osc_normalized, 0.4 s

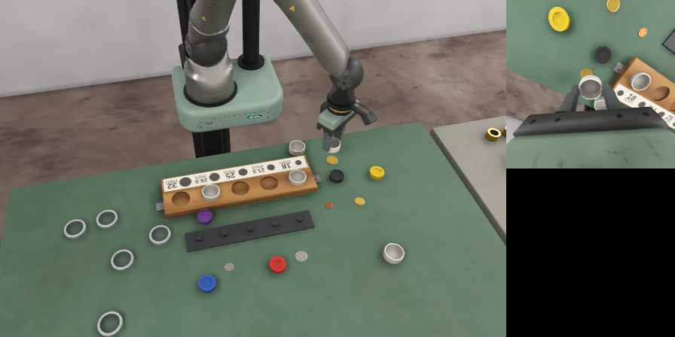R 344 284 85, 0 0 -100, 57 -82 0, 44. Base. Camera 1066 -98 919, -62 14 -77, 22 98 0

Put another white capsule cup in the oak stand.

[0.162, -0.537, -0.001, 0.010, -0.003, -0.121, 0.37, 0.000, 0.000, 0.000]
